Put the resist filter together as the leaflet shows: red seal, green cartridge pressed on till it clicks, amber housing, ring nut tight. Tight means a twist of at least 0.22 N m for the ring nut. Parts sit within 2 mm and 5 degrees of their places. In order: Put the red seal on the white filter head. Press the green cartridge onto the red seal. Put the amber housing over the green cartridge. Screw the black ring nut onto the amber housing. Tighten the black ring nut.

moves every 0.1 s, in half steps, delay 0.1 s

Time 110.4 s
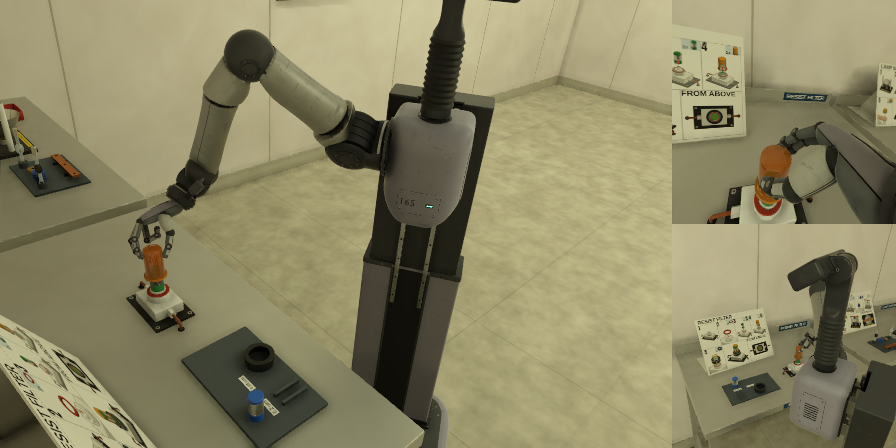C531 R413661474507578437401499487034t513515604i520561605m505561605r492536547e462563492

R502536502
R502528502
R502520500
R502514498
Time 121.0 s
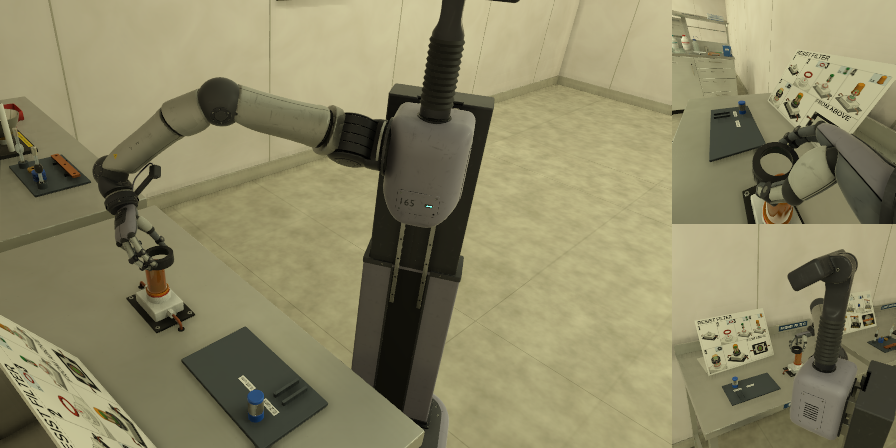C531 R415658471566575493489500401053t513508604i520574605m505574605r492536546e448587496

hold
hold
hold
hold
R506506499501500504500
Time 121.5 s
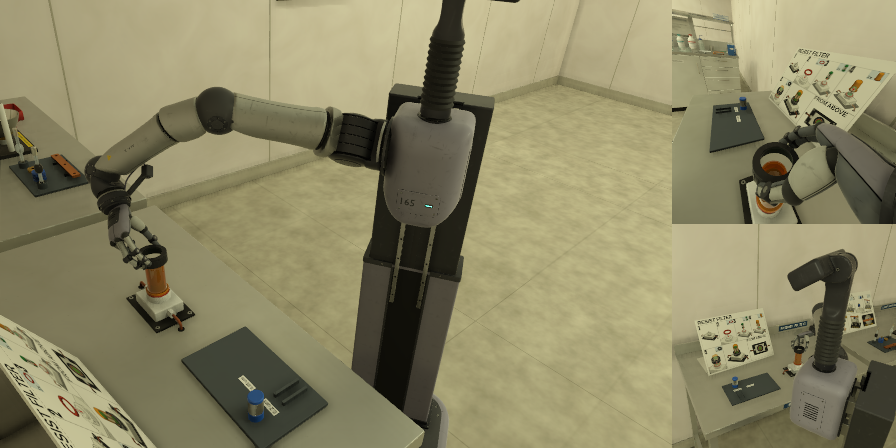C531 R413659472566575494491500400053t513508604i520574605m505574605r492536546e448589497

R508512498
R508518500501500504500
R506520501
R505530503
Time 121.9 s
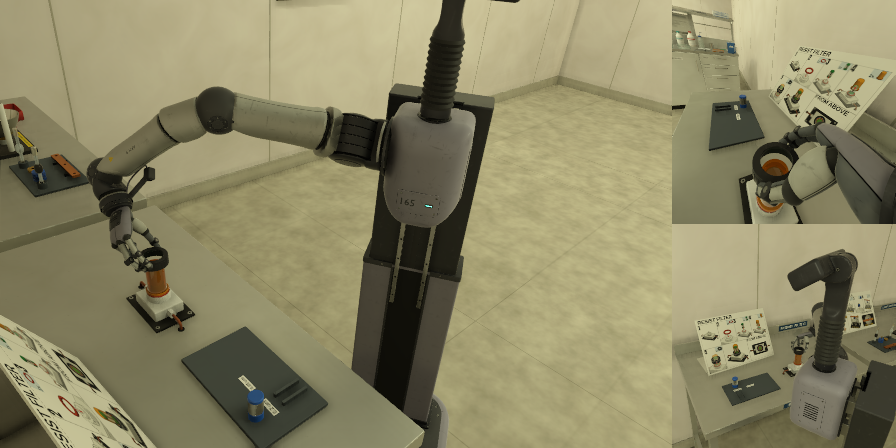C531 R414661472564576494491500400053t513508604i520574605m505574605r492536546e448589496

R505540503
R502550502
R502556500
R502552500500500502500
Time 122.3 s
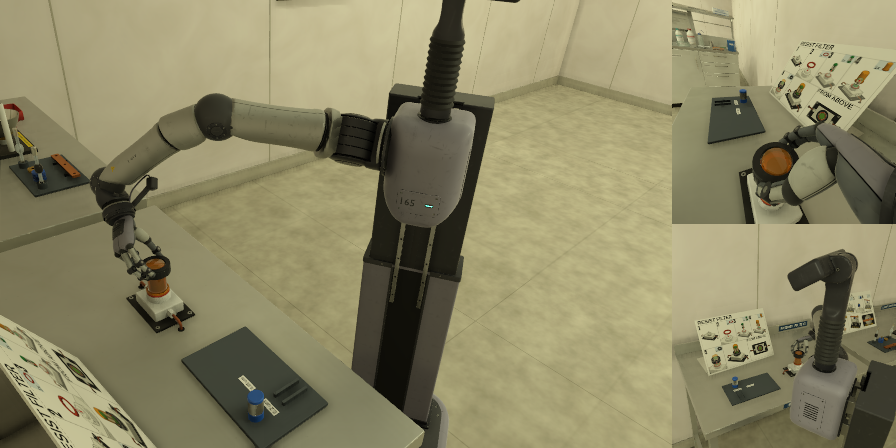C531 R414667473564576494491500400053t512508604i520574605m505574605r492536546e447593496

R502544500
R502532500
R502526498
R502522498
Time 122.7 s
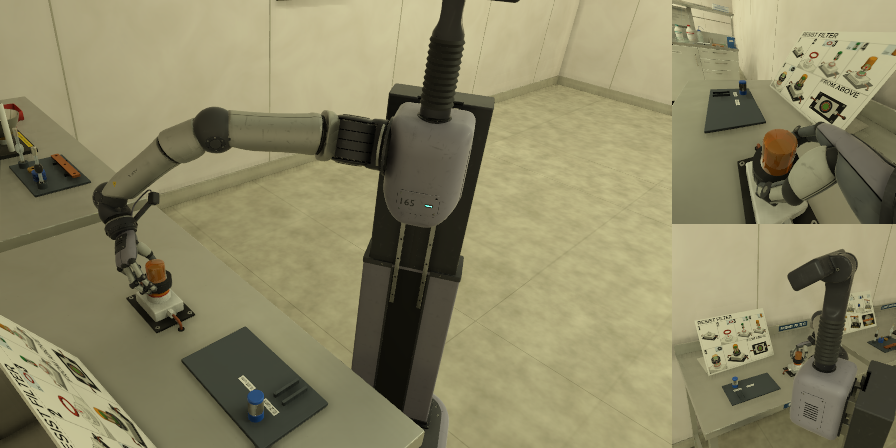C531 R414675473564577495491500400053t513508604i520574605m505574605r492536546e446600497

R500520500
hold
R502504500
hold
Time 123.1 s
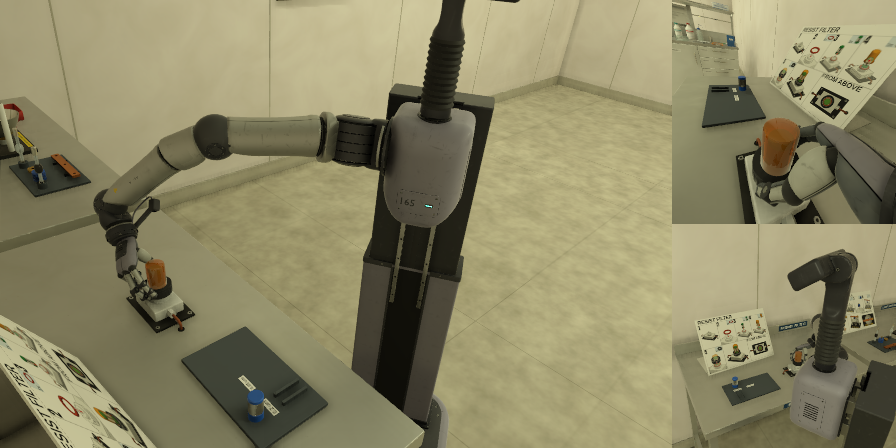C531 R413679473564577494491500400053t513508604i520574605m506574605r492536546e445604497

hold
R502502502500510500500t501521497i499491500m499489498
R504502501500524500500t501522497i499490500m499488498e499472516
R505500503500550500500
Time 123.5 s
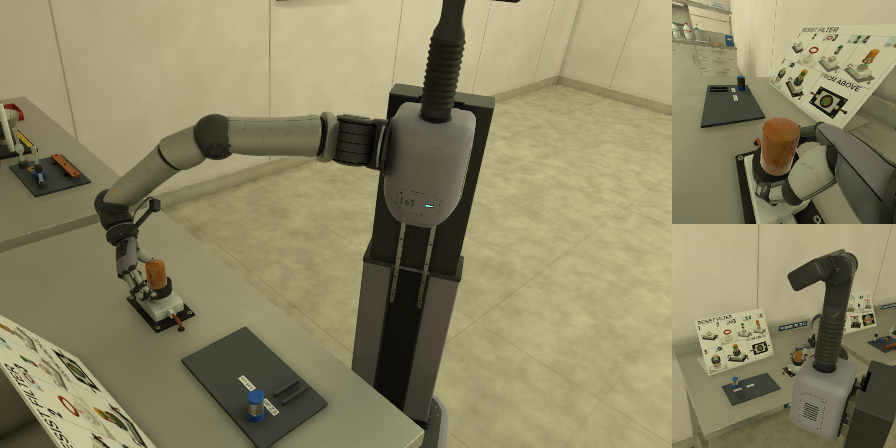C531 R413679473563577491486500401053t513508604i520573606m505573605r492536546e445602498

R507500505500576500500
R509500506500598500500
R511500506500612500500
R511500506500618500500
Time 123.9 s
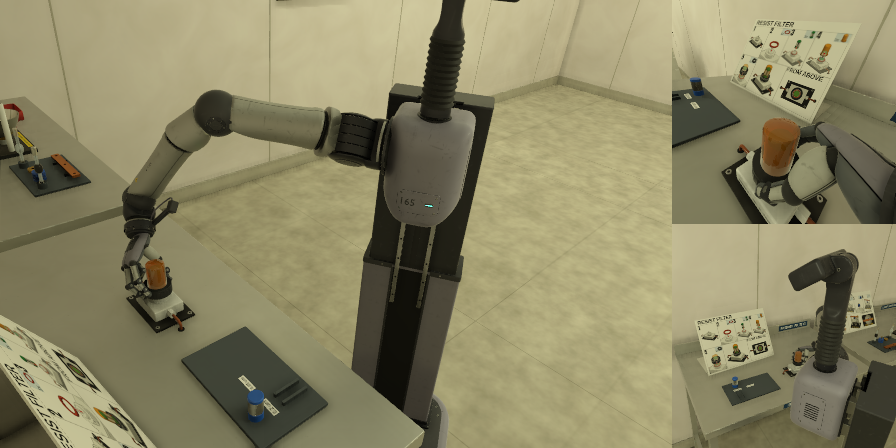C531 R413679473554577466448499415053t513507604i520572606m505573605r492536546e446592501

R513500504502622500500
R515500501502622498500t501524497
R514500499502622498500e522452486
R516500497500620498500e520466468
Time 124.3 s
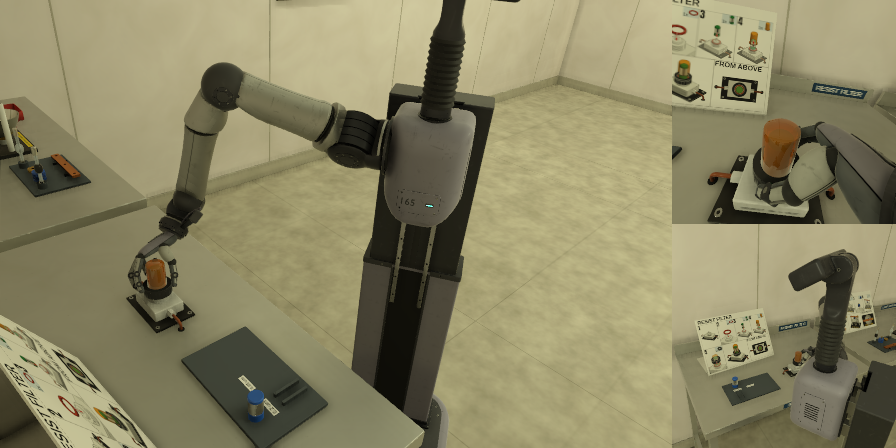C531 R413679474514576437403499477053t511507604i519572606m504572605r492536546e451577501

R515500495502618498500e521480449
R515500493502616500500e522488435
R513500491502616500500
R513500491502616500500t505524497
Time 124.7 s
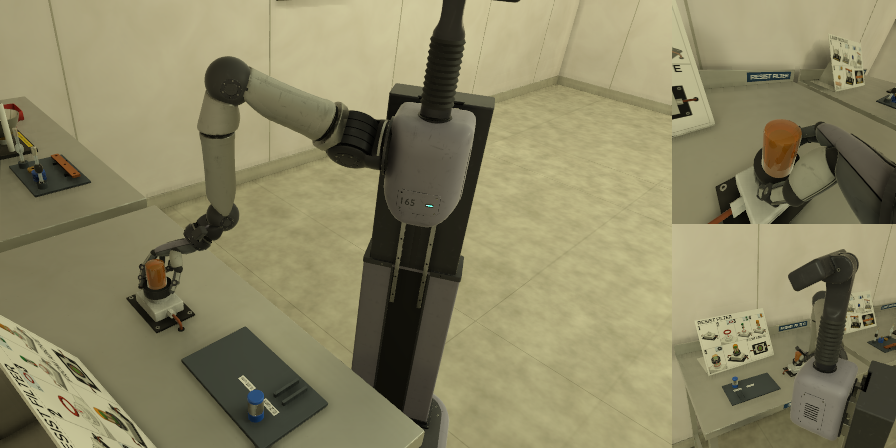C531 R414679474477576440407500536053t510508604i519572606m504573605r492536546e454574495

R510500490502616500500
R508500488500616500500
R508500486500618500500e511526451
R507500484498620500500
